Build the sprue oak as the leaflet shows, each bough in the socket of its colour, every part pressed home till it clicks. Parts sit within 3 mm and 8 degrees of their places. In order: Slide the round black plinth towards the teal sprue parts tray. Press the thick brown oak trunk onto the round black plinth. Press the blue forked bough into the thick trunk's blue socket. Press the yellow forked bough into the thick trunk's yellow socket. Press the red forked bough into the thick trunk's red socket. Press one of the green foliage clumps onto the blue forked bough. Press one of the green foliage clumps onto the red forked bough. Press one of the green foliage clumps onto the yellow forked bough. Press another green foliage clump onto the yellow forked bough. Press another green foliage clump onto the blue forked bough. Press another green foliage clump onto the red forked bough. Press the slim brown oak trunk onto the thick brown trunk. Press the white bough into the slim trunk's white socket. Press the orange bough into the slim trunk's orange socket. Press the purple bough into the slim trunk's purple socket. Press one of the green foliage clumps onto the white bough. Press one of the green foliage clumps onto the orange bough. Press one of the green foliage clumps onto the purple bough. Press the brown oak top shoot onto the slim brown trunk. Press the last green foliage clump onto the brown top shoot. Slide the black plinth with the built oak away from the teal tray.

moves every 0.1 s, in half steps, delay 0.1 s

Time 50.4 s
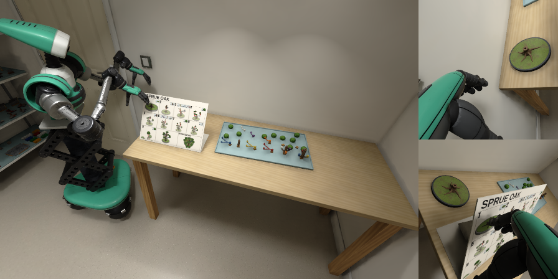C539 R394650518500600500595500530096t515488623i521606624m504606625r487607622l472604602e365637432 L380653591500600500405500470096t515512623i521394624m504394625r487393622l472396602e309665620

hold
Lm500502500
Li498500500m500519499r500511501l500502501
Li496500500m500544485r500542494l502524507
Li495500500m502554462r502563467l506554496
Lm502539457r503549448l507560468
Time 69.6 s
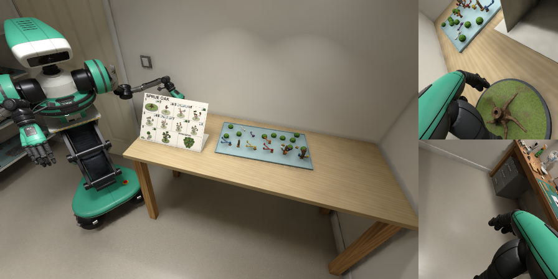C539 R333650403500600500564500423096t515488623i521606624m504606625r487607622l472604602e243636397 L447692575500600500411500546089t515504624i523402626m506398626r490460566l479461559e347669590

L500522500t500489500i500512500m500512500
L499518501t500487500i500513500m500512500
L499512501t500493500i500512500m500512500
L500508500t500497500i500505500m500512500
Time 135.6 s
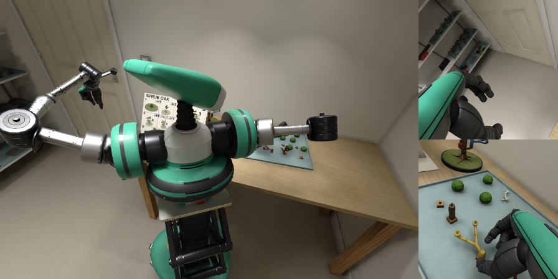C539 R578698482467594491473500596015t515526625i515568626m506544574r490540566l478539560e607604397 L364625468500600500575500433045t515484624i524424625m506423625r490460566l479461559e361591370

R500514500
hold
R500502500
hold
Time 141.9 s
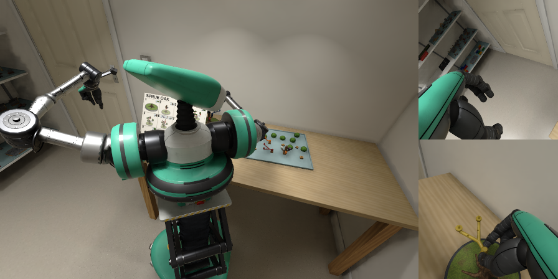C539 R499683551462592491479501598001t515534624i516557626m507545563r490542556l478541551e568655461 L364625468500600500575500433045t515484624i524424625m506423625r490460566l479461559e361592370

R500510500
R500512500
R500512500
hold
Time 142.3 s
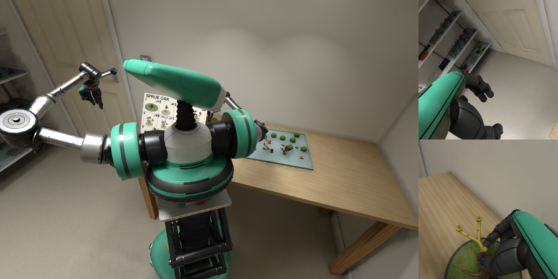C539 R499685551462592491479501598002t516534624i516557626m507545563r490542556l478541551e567655461 L364625468500600500575500433045t515484624i524424625m506423625r490460566l479461559e361592370

R502508499498498501500
hold
hold
hold
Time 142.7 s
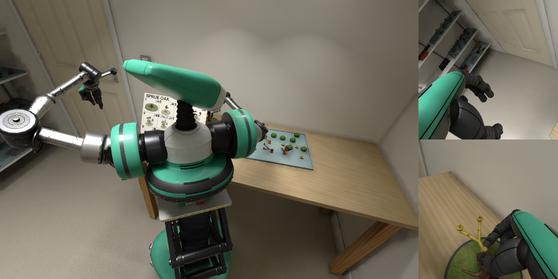C539 R499685551462592490478501598002t516534624i516557626m507545563r490542556l478541551e567655461 L364625468500600500575500433045t515484624i524424625m506423625r490460566l479461559e361592370

R500502500500500500500
R500498500
hold
Rt498512496i502488496r499501499l500501500
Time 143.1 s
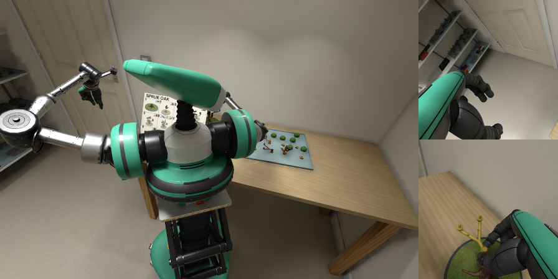C539 R499685551462592491479501598002t516534624i516557626m507545563r490542556l478541551e567655461 L364626468500600500575500433045t515484624i524424625m506423625r490460566l479461559e361592370

hold
hold
R500498500
R500496500
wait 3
R500494500
R500490500
hold
hold
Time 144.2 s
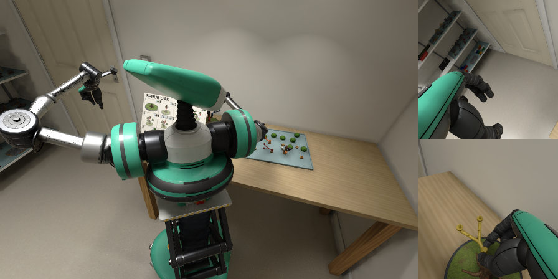C539 R499685551462592490479501598002t515534624i516557626m507545563r489543556l478542551e567655461 L364626468500600500575500433045t515484624i524424625m506423625r490460566l479461559e361592370

hold
hold
hold
hold
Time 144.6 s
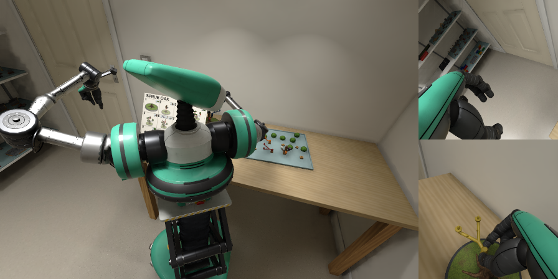C539 R499684551462592491478501598001t515534624i516557626m507545563r489543556l478542551e567655461 L364625468500600500575500433045t515484624i524424625m506423625r490460566l479461559e361592370

R502502499
R502504499500502500500
R502508499500504500500
R500510500
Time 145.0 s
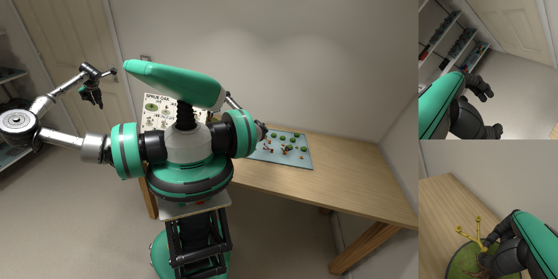C539 R499684551462592491479501598001t515534624i516557626m507545563r489543556l478542551e568655461 L364625468500600500575500433045t515484624i524424625m506423625r490460566l479461559e361592370

R501510502
R501510502
hold
hold
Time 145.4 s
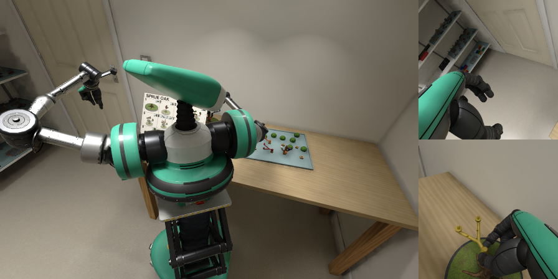C539 R499685551462592491480501598002t515534624i516557626m507545563r489543556l478542551e567656460 L364625468500600500575500433045t515484624i524424625m506423625r490460566l479461559e361592370

hold
R500504500
R500500500
hold
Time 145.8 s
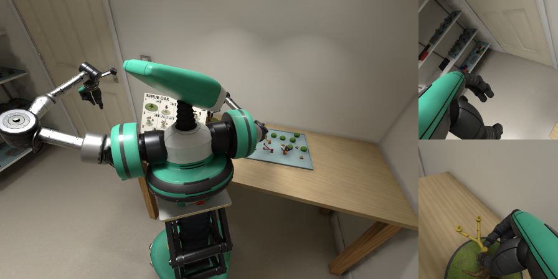C539 R499685551462592491480501598002t515534624i516557626m507545563r489543556l478542551e567656461 L364625468500600500575500433045t515484624i524424625m506423625r490460566l479461559e361592370

hold
hold
R500498500
hold
hold
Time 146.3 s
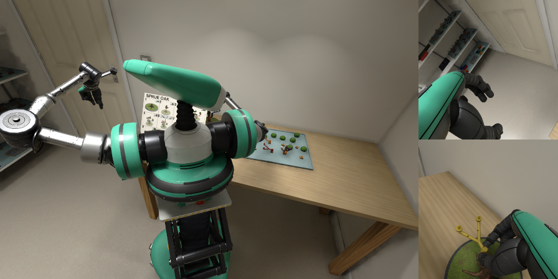C539 R499685551462592491480501598002t515534624i516557626m507545563r489543556l478542551e567655461 L364625468500600500575500433045t515484624i524424625m506423625r490460566l479461559e361592370

hold
R500498500
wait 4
R500496500
hold
hold
Rt500506498i501494498
R500498500t500501500i500501500
Rt500499500
R500496500t500499500i500502500
R500482500t500498500i500502500
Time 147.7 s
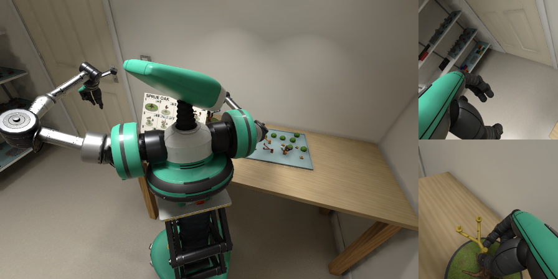C539 R499685551462592491480501598004t515532625i516559626m507545563r489543556l478542551e567655461 L364625468500600500575500433045t515484624i524424625m506423625r490460566l479461559e361592370

R505462496t500498500i500503500
R524446481500504497500t500494500i499507500m500498503r500499504l501498502
R547444463501508494500t500497500m500499504l500499503
R577462442501510492500m500499507r500498507l501498505e581472454
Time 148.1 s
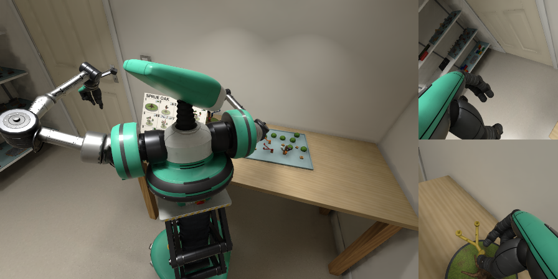C539 R502677549463592492482501598011t515528625i515564626m507544565r490542558l478541552e573652459 L364626468500600500575500433045t515484624i524424625m506423625r490460566l479461559e361592370

R598484427500512490500m500500505l500499504e602462432
R610502420500514490500r500501503
R609512422500514490500m500500502r500500502l500500502
R595514430500512490500m500500502
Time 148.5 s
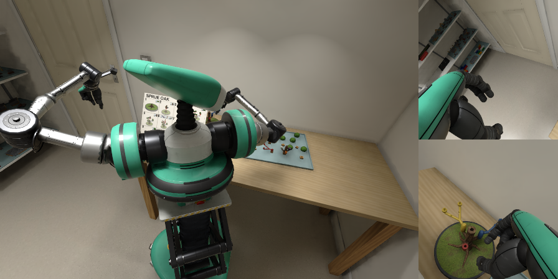C539 R522674535468595497492500600012t515528625i515567626m507543570r490541564l478540557e594642443 L364626468500600500574500433045t515484624i524424625m506423625r490460566l479461559e361592370

R580514440499510488500m500500502l501500502
R571512444498508491500m499500502r500500501e542328449
R574514439498510491500m499500502r500500501e517302454 Le498502501
R586514432499512488500m500500502l500499501e493318449
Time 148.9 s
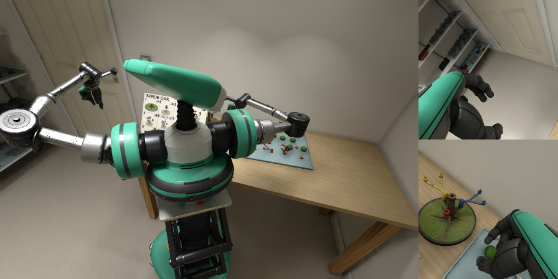C539 R539677523475597500499500600012t515528625i515567626m506543573r490541565l478540559e604609431 L364625468500600500575500433045t515484624i524424625m506423625r490460566l479461559e361591369

R599520425499514488500e481360441
R605514423499516488500e478394433
R608516420499516488500l501500500
R606520418497514487500
